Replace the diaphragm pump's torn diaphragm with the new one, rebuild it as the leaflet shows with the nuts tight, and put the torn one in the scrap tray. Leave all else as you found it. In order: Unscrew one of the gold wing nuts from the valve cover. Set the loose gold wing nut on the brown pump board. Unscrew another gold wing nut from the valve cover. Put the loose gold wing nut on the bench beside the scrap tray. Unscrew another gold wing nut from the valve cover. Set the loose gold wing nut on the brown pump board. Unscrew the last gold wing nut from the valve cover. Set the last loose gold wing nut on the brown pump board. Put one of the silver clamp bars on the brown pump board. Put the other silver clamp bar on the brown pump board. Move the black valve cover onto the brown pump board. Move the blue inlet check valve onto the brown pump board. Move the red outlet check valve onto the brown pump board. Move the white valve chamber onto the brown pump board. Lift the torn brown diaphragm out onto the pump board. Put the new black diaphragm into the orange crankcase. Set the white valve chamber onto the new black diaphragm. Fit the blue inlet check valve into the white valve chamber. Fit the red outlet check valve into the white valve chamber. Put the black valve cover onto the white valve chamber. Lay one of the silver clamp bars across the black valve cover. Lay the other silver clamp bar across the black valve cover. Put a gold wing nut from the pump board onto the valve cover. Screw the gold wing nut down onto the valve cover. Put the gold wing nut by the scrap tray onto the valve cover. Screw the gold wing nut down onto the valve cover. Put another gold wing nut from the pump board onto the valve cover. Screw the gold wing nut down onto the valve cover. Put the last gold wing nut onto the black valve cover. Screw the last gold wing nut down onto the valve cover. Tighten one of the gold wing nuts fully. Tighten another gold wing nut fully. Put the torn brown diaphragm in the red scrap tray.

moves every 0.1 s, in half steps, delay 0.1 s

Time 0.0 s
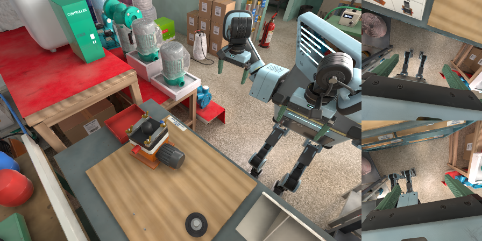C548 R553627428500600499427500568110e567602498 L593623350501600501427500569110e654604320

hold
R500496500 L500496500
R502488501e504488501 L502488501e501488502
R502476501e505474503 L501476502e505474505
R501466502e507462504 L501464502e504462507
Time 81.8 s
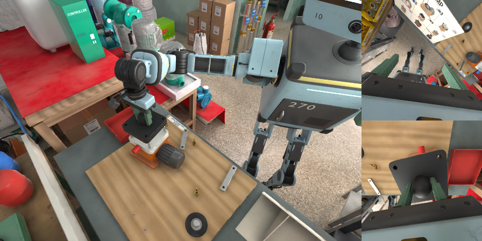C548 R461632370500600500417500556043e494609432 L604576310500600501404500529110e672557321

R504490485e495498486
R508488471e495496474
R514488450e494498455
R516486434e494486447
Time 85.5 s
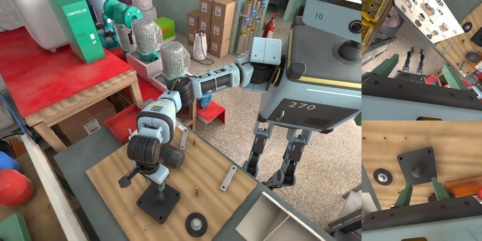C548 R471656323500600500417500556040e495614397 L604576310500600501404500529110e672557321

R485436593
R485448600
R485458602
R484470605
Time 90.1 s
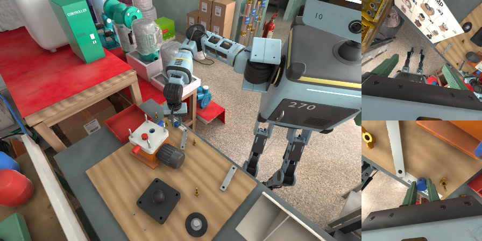C548 R488686411500600500400500491024e517602476 L604576310500600501404500529110e672557321

hold
hold
hold
R500500500500500500516
hold
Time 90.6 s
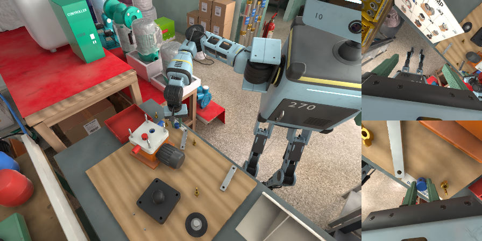C548 R488687411500600500401500490024e517602476 L604576310500600501404500529110e672557321

hold
hold
hold
hold
R498468499500502500500
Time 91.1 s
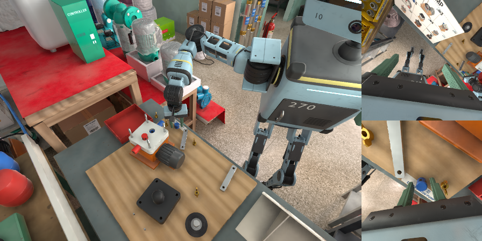C548 R488687411500600500401500490040e517602476 L604576310500600501404500529110e672557321

R496434499500504500500
R493414494500508500500e513494512
R488408484500512500500e503498503
R478406473500514500500e489498489
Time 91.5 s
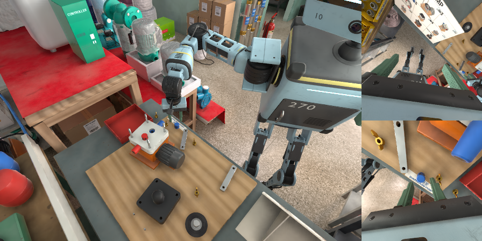C548 R487671409500600500400500496040e519601478 L604576310500600501404500529110e672557321

R471408463500514500500e474496472
R464416455502514501500e463502461
R460424450502514501500
R452430439500514500500
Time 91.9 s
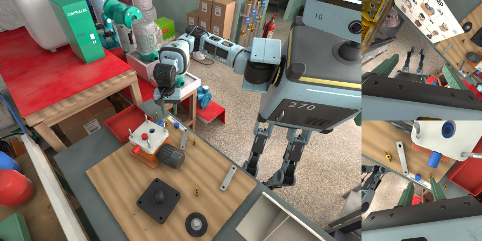C548 R479652400500600500400500506040e512601470 L604576310500600501404500529110e672557321

R449440435500514500500
R445452429500514500500
R441464426500514500500
R440484424500514500500
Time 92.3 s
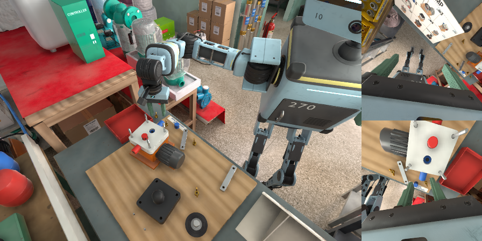C548 R468641385501600500401501517040e501603453 L604576310500600501404500529110e672557321

R441504426501514502500
R451532437501514502500
R464554455499514502500
R480556476499514502500
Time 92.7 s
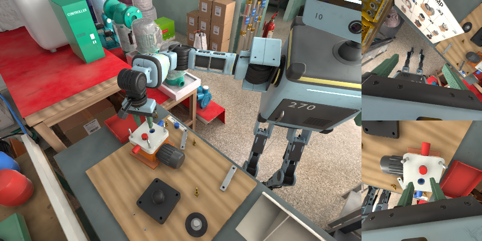C548 R457647372501600500404501527040e495607438 L604576310500600501404500529110e672557321

R492546492499512502500
R499526498499508502500
hold
R500502500
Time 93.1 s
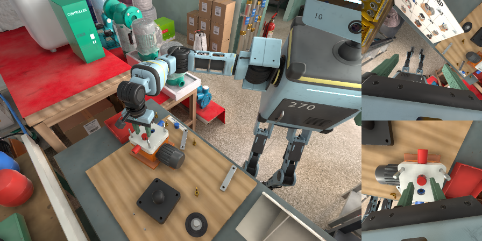C548 R456653371500600500406500533040e495607437 L604576310500600501404500529110e672557321

hold
R500504500
R500514500
R500528500
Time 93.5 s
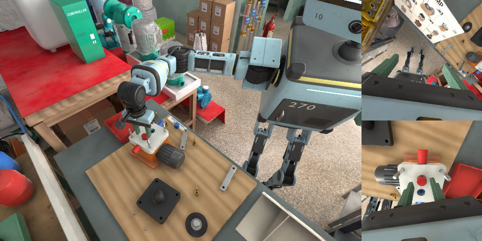C548 R456654371500600500406500533040e495607437 L604576310500600501404500529110e672557321

R500528500
R499520502
R499512502
hold
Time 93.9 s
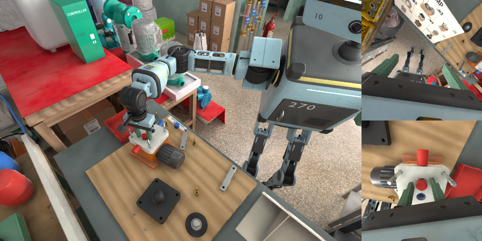C548 R456659371500600500406500533040e495607438 L604576310500600501404500529110e672557321

hold
R500498500501500498460
hold
R501500498
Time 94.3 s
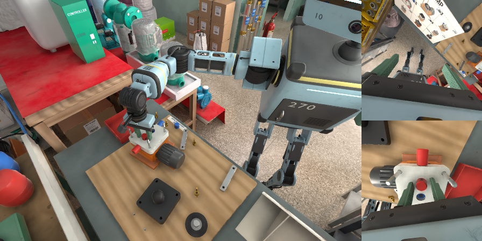C548 R456659371501600500406500533026e495607438 L604576310500600501404500529110e672557321

hold
hold
hold
R500478500500498500500
R501452498499496502500
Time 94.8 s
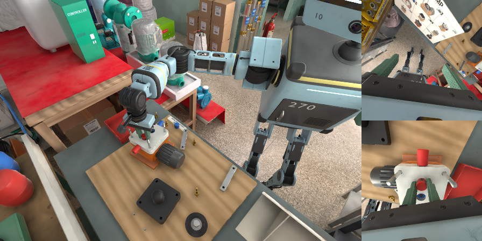C548 R456659371501600501405500533025e495607437 L604576310500600501404500529110e672557321

R508426494499492502500
R519414484500486500500
R538420467500484500500
R555436451500486500500
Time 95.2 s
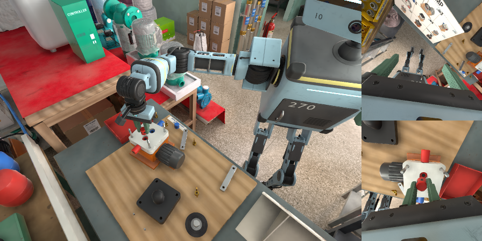C548 R459643369500600500403500525025e494607434 L604576310500600501404500529110e672557321

R569464438500486500500
R577492432500486500500
R577518432500486500500e495508457
R574536435501486498500e497506458
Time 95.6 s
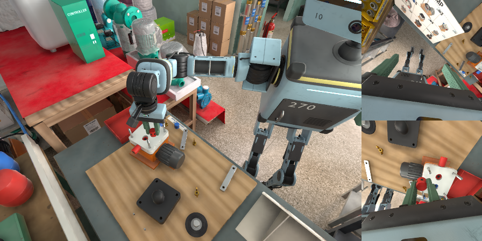C548 R474637355500600500401500515025e493609424 L604576310500600501404500529110e672557321

R569550438501484498500
R565562443500484500500
R560574448500486500500
R552580454498486499500
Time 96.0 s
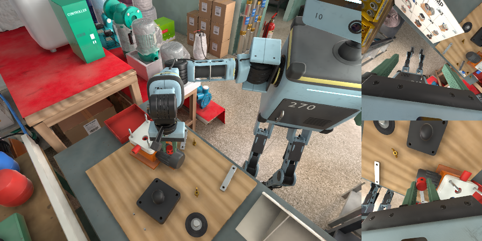C548 R488649342500600500400500504025e493613415 L604576310500600501404500529110e672557321

R544586460499486498500
R536592466498486499500
R528598474500486500500
R522596481500486500500e504524485
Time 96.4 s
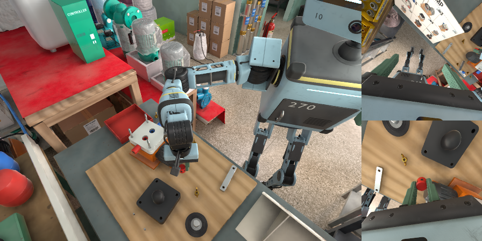C548 R497668334500600500400500494025e494619410 L604576310500600501404500529110e672557321

R513584489498486499500
R506566493498486499500
R502546499500490500500
R501530498500494500500
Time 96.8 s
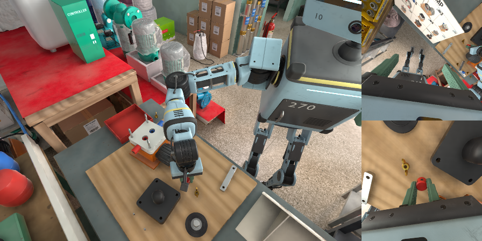C548 R500685331500600500401500483025e494623408 L604576310500600501404500529110e672557321

R500514500
R500504500500498500500
hold
hold
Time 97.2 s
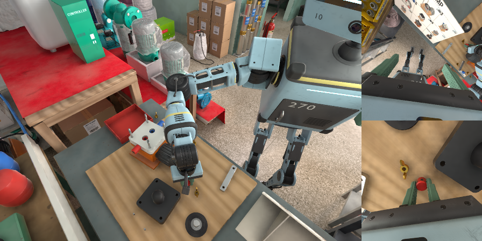C548 R500688331500600500402500481025e495624408 L604576310500600501404500529110e672557321

R500500500500500500516
hold
hold
hold
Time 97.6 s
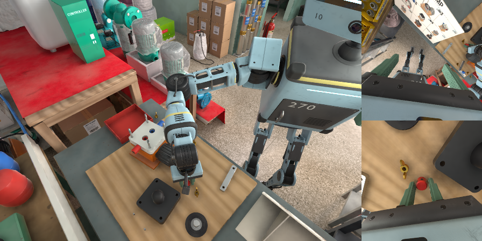C548 R500688331500600500402500481041e495624408 L604576310500600501404500529110e672557321

hold
hold
R499462502500496500500
R497424505500492500495
R488402513500484500500
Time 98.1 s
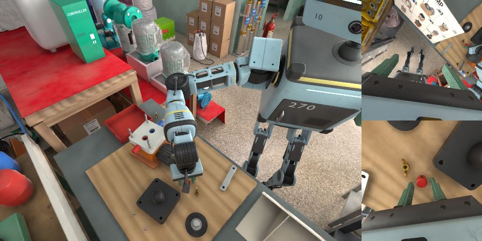C548 R499679332500600500402500478040e494621409 L604576310500600501404500529110e672557321

R479400523500478500500
R468400533500476500500
R459408543500474500500
R450416553500474500500
